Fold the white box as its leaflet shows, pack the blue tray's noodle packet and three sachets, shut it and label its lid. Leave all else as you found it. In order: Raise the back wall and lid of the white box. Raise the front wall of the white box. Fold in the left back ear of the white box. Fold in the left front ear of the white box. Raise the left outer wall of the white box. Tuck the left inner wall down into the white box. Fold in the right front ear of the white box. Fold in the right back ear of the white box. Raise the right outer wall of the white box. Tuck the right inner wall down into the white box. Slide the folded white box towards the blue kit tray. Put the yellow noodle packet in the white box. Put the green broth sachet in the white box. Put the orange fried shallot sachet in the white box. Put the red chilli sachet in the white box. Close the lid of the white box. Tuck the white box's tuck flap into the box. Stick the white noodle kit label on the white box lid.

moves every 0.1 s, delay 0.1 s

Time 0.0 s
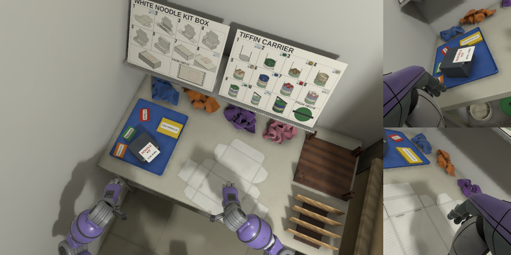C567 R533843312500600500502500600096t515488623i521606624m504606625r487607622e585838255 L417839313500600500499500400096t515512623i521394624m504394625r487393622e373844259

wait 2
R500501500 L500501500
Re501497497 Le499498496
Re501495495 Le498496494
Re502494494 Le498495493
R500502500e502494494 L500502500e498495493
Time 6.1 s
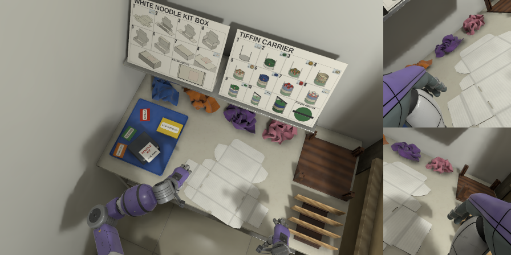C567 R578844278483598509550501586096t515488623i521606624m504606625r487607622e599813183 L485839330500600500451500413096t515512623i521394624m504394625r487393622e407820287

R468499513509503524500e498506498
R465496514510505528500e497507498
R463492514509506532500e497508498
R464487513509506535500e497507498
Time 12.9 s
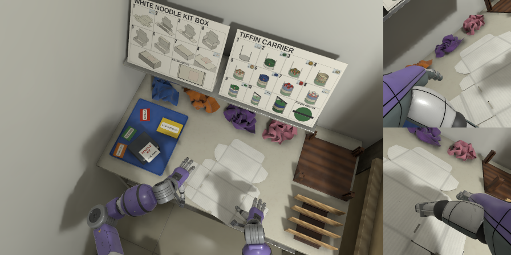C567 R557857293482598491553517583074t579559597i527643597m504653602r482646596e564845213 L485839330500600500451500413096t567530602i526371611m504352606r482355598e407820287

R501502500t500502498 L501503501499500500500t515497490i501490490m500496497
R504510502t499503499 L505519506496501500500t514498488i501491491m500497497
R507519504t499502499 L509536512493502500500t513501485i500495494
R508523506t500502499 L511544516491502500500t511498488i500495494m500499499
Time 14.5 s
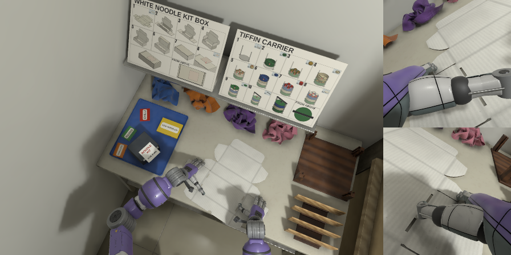C567 R564881299482598492553517583072t578562595i527643597m504654601r482645597e562848210 L495881343500598480447483417096t617507551i527356595m505346601r482355598e424833285

R497501494499499500500m499495507 L500501488t504493484m498505506
R495501488499498500500t499500500 L500501477499498501500t502497489
R497501484499497501500m499494508 L502501472499497500500m501505507
R502501483499496501500m500495505 L504502471499496500500m503506507
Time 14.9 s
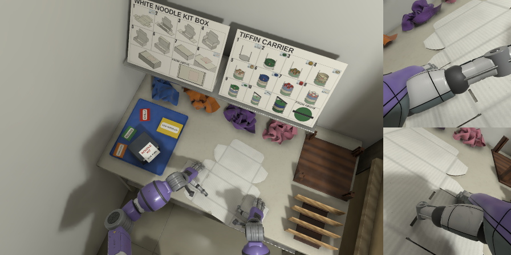C567 R562881296483598492551516584072t577561595i527643597m504654602r482645597e562849208 L495881337500598481449484416096t623496534i527357597m502346602r482355597e421834284

R506502484499495501500t500501500m499502498 L505502473499496501500m505506506
R509503484498495501500t500501499m500505493 L506502472498496501500m508502502e496504495
R509502484498495501500 L506502471498496501500m509500499
R509501485499495501500t500499500m499505493 L506501471498496501500m508500498
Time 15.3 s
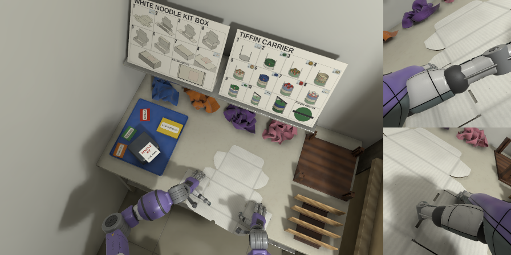C567 R565881289484598490545516588072t577562594i527643597m504655601r482645597e565850201 L497881325502598481455484412096t623495534i527357597m505346602r482355598e418837280

R509501485499496501500t499500500m500505493 L506501471498496500500m506499498
R509500486499496501500m502505493r500499501 L506501471499496500500m503501501
R509500486499495501500m504504493r501498502 L506501471499496500500m498503504r500501501
R509500486499496500500m502499502r501497503 L505501473498497500500m492506507r500502501
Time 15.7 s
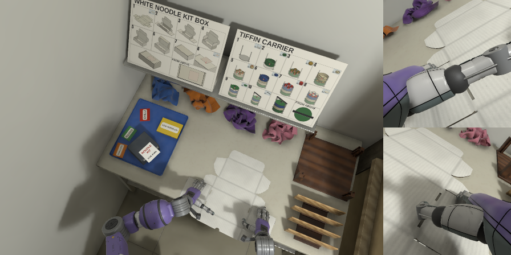C567 R569881283484598489539517591074t576562594i527643597m504660594r482645597e568850195 L500881313503598481462484409096t623495534i527357597m510344598r482354597e417840276

R504501487499498500500m500497505r500497504 L501501480498498501500m487509510
R498501489 L497501485m487509510r500501501
R496500490m499497504r497498503 L495502488m489509509
R496500490r497499501 L494503490m495510510r500499500
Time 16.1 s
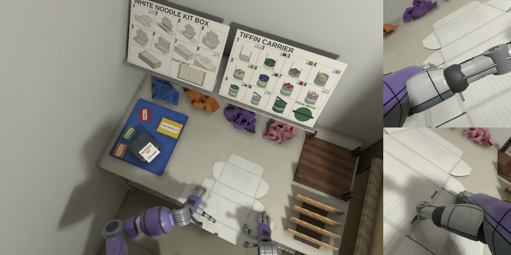C567 R570881278484598488536517592073t576562594i527643597m505657598r483644599e570850189 L501880305504598482464484408096t623496534i527357597m498346601r482356598e417843274

Rm499501499r497500499 L496503493498500501500m503509510
R499501498m499505493r498504494 Lm512508508
Rr501504493 Lm513506506
Rm499504493r502502498 Lm513503503
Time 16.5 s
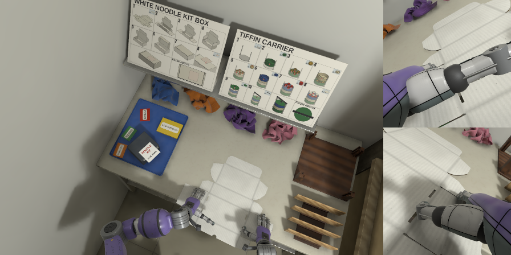C567 R569881275484598488536517592073t576562594i527643597m504657598r480644598e570850187 L499880303504598483464485408096t623496533i527357597m498347603r482355598e415843273

Rm500498502r502499502 Lm513503502
Rm500497505 Lm509502502
Lm503502502
Rm502501498 Lm494502503
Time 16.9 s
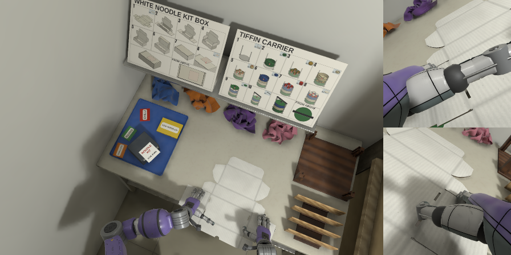C567 R569881275484598488536517592073t576562594i527643597m503657598r482646596e571850187 L499881303504598482465484408096t623496533i527357597m513346601r482355598e415843273

L498497502498502500500m487503504
Rm504499501 L495492505498504501500m487504504
Rm502495506 L495491511499504501500m487504503
Rm500496506 L499495515499502500500m492501500
